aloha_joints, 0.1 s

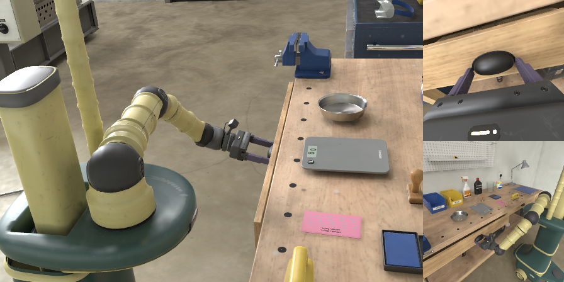R joints -102 90 -30 59 -53 61 137, 293 598 41, 97 0 -25, 0 -100 0, 92. Torso joints 655. Camera 505 -807 894, -24 84 -49, 97 23 -8
[-1.783, 1.569, -0.520, 1.030, -0.917, 1.069, 2.392, 0.84, 0.655]

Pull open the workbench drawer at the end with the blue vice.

[-1.842, 1.559, -0.459, 1.014, -0.905, 1.158, 2.395, 0.74, 0.654]
